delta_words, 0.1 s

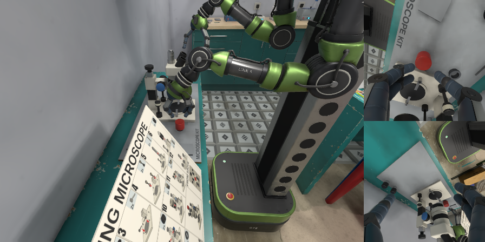R 63 256 955, -18 94 -29, 84 -1 -54, 110, tips 0 -64 145, 12 63 146, -12 63 146. L -20 404 565, -5 99 16, -96 0 -28, 35, tips 0 27 146, 12 -26 147, -12 -26 146. Base. Camera 1279, -1 62 79, 100 2 0

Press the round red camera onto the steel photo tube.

R right 1 away 1 tipaway 0 open 1t500500500i500500500m500500500 L right 2 down 9 near 2 tipaway 0 open 1i500500500m500500500 B500500500
